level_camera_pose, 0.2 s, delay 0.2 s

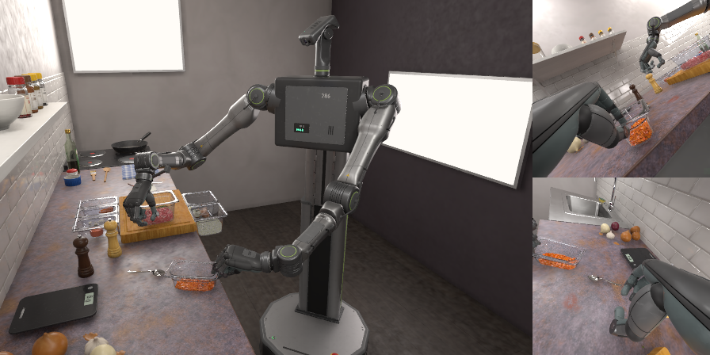R -438 594 1230, 24 97 -8, -36 2 -93, 14, tips 20 33 129, 21 77 130, 7 52 88, -12 48 79, -26 46 71. L -158 659 1008, -70 71 11, 71 71 -4, 0, tips 19 -45 147, 20 -65 149, 7 -53 74, -12 -51 67, -26 -50 60. Camera 722, 0 32 95, 100 0 0
R390648557524597492464502407014t500500500i500500500m500500500r500500500l500500500 L461665502430571511571571496000t500500500i500500500m500500500r500500500l500500500

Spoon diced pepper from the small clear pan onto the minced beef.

R387666537506600498482499402010t500502498i500496499m500500499r500500499 L461665502430571512571571496000t500492498i502511496m500501501r500501500l501501500
